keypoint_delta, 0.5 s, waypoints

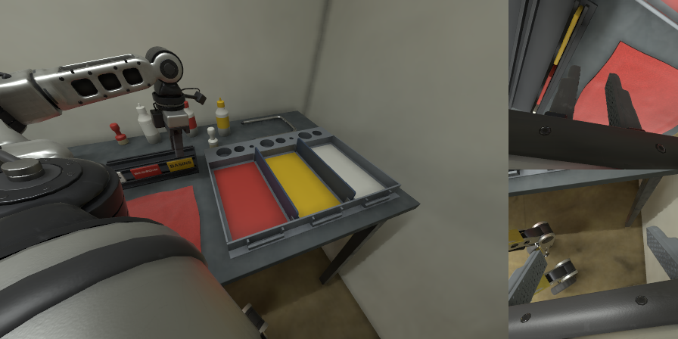R 354 183 53, -25 84 49, 89 0 45, 110. L -221 286 405, -15 99 -7, 58 3 -81, 29. Base. Head 42 42. Camera 1231, 0 67 74, 100 0 0

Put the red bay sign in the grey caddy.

R500501500500500499500500499 L406514499477496495500498507 B500500500
